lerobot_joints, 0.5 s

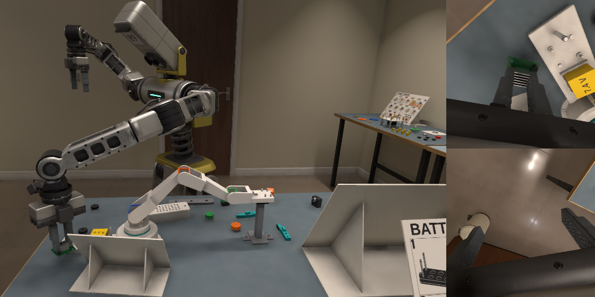R joints -10 119 45 119 -48 101 -133, 292 -279 382, 0 0 -100, 0 100 0, 110. L joints 90 31 -115 55 -77 69 -62, 577 280 56, 1 2 -100, -100 -9 -1, 19. Torso joints 477. Base. Camera 767 1010 513, -69 -67 -28, -70 71 4
{"right_j1.pos": -9.9, "right_j2.pos": 119.3, "right_j3.pos": 44.6, "right_j4.pos": 119.0, "right_j5.pos": -48.3, "right_j6.pos": 100.8, "right_j7.pos": -132.5, "right_grip.pos": 100, "left_j1.pos": 89.8, "left_j2.pos": 30.8, "left_j3.pos": -115.0, "left_j4.pos": 55.3, "left_j5.pos": -76.6, "left_j6.pos": 69.2, "left_j7.pos": -62.4, "left_grip.pos": 17, "t1.pos": 477.0, "forward.pos": 0.0, "left.pos": 0.0, "turn_left.pos": 0.0}

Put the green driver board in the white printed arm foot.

{"right_j1.pos": -10.0, "right_j2.pos": 119.2, "right_j3.pos": 44.6, "right_j4.pos": 119.1, "right_j5.pos": -48.3, "right_j6.pos": 100.7, "right_j7.pos": -132.5, "right_grip.pos": 100, "left_j1.pos": 96.2, "left_j2.pos": 36.2, "left_j3.pos": -119.2, "left_j4.pos": 77.1, "left_j5.pos": -78.6, "left_j6.pos": 66.4, "left_j7.pos": -2.2, "left_grip.pos": 0, "t1.pos": 477.6, "forward.pos": -0.1, "left.pos": 0.0, "turn_left.pos": 0.0}
